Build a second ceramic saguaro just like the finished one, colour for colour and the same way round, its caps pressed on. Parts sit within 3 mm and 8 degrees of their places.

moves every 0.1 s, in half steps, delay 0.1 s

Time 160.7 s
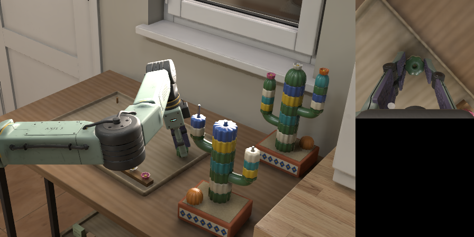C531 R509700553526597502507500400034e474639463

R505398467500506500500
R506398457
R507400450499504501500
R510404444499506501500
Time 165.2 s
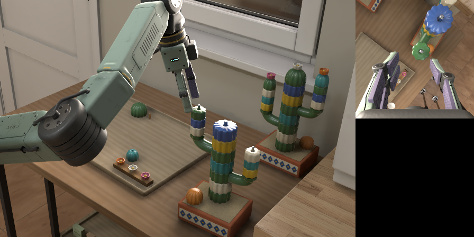C531 R508639511527596499495500400065e458619438

R448518588499492501500
R455530594500492500500
R460536596501494501500
R464540594501494501500
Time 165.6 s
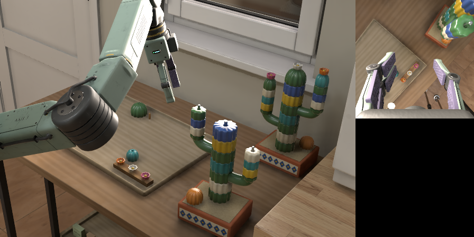C531 R499643529527596499500499400069e462618446

R465544595501492501500
R468548595501492501500
R472548593503492500500
R475550593501492499500
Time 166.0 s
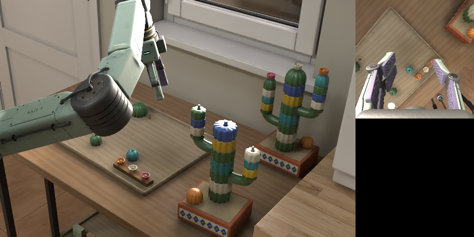C531 R491654551526597501505500400069e469619464

R474550595500494500500
R474552595501494501500
R475552593503492500500
R476552592503492500500
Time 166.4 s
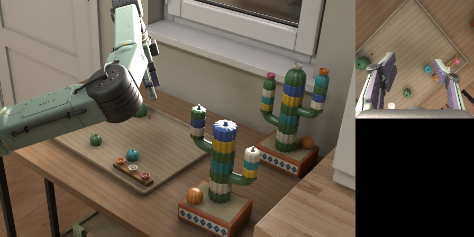C531 R485666572526597502510499401069e472622481

R475552593501492499500
R477552595501492499500
R475552593501494499500
R476552592501494501500
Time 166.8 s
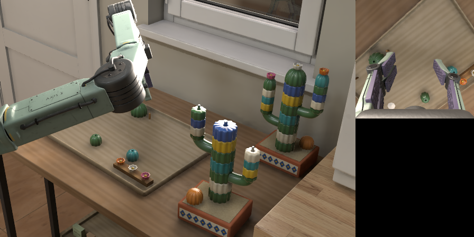C531 R480677592526597503515499401069e472627500

R478554593501492501500
R478556593503492500500
R479554586501492499500
R482546570501494499500
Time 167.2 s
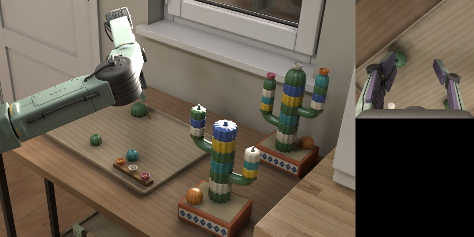C531 R475689611525597504520499402069e468634519

R487538553503496500500
R494522527503498500500
hold
hold
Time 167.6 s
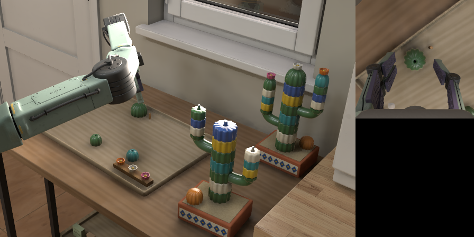C531 R473694618525597505522500402069e466637525

hold
R500516500
R500534500
R500548500
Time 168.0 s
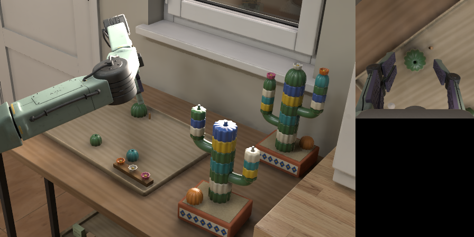C531 R473697618525597505522500402069e466638525

R500548500
R500540500
R500530500500500500474
R500516500
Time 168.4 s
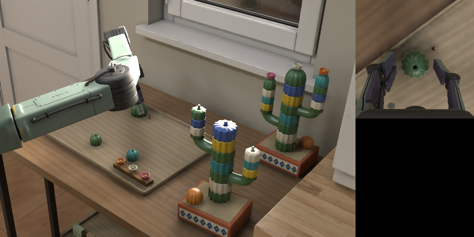C531 R473706618525597505522500402068e467642525

R500506500
hold
hold
R504482493
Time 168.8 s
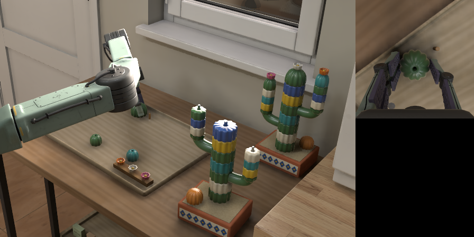C531 R473707618525597505522500402054e467643525

R510462480
R522442461
R531436442e521472438
R539434427e523474427
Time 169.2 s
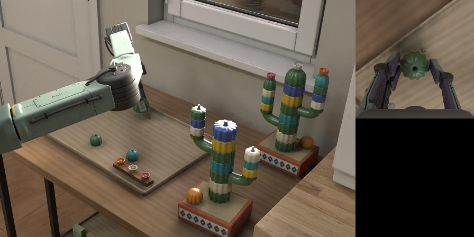C531 R477696610526596506522500402054e470637516

R541438421e520474424
R544442418e514468421
R545444417e511472422
R547446415e507474420
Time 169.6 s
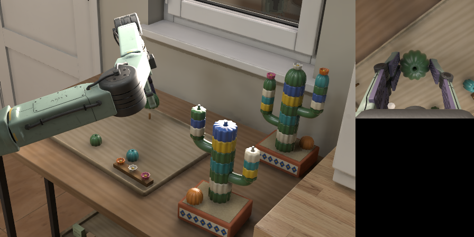C531 R486683593525596506522500403054e473631499

R545448414
R546448413
R545450414
R546452413
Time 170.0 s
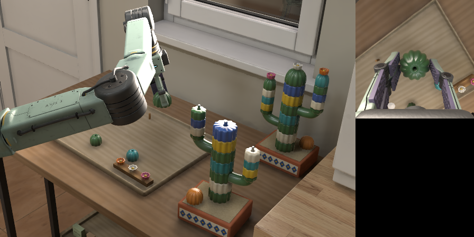C531 R495674577525597506522500403054e474628486

R546452413
R547452415500502500500
R546452413
R545454414
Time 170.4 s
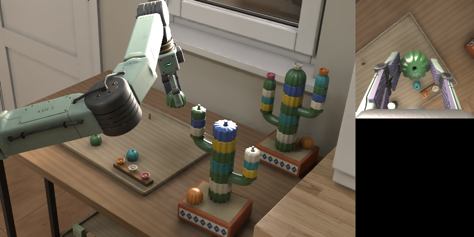C531 R506662555525597506522501402054e471624466

R547454415
R547454415
R545456414
R546454413
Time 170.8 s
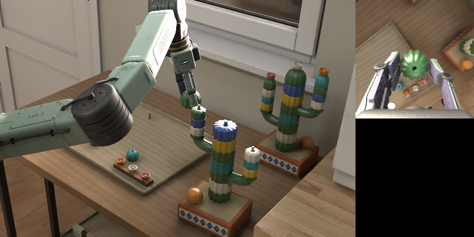C531 R516652537525597506522501402054e467622454

R546454413497502500500
R546452413
R546454413
R546454413
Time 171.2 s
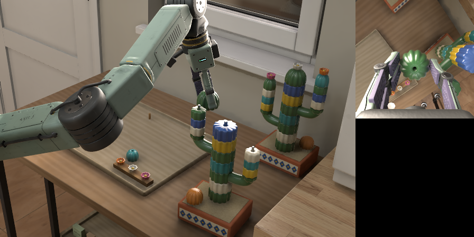C531 R526642518525597505521500402054e463619448

R544456416
R535464432
R527472449
R516484474
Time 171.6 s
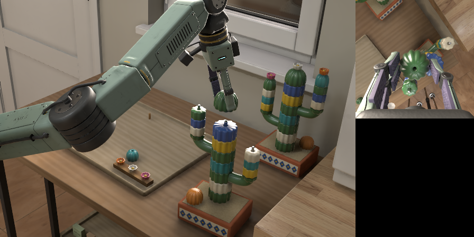C531 R534634503525597505521500402054e460617445

hold
R500500500
hold
R498502496
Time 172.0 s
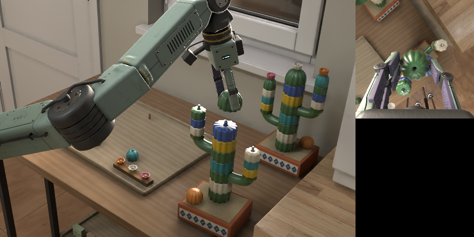C531 R535634502525597505521499402054e460617445

R495506482
R490512467
R488516465
R490518472
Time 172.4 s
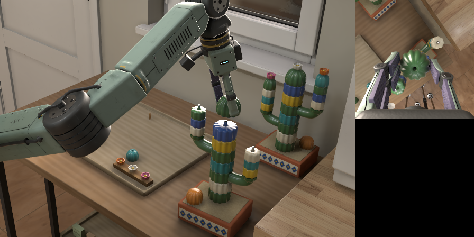C531 R533636496526597505521500402054e458619439

R495518485
R498516496
R500514500
R500512500
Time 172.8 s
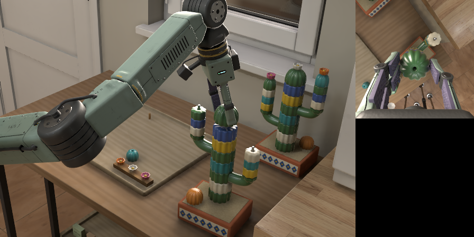C531 R532640494525597505521499402054e457621436

hold
R500502500
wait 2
R500502500
R500506500
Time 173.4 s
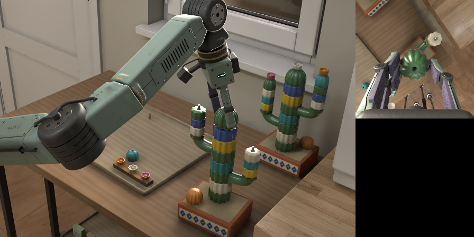C531 R532641494525597505521499402054e457621436

R500508500
R500508500
R500508500
hold
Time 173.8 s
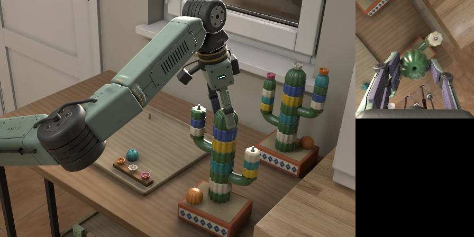C531 R532642494526597505521500402054e457622436

hold
R500506500500500500515
R500504500
R500500500
hold
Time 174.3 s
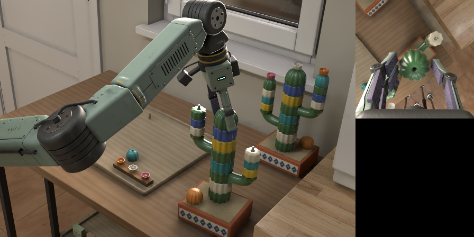C531 R532642494525597505521500402069e457622435

hold
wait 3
R494478500
R483458501500500500480
R466442505500502503500e496478510
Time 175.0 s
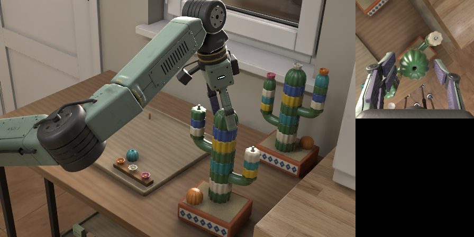C531 R531639494526597505521500402069e457620436

R452442508499504504500e498482509
R439460517499504504500e497490503
R426482525499504504500e495500493
R415508534499504507500e486496485
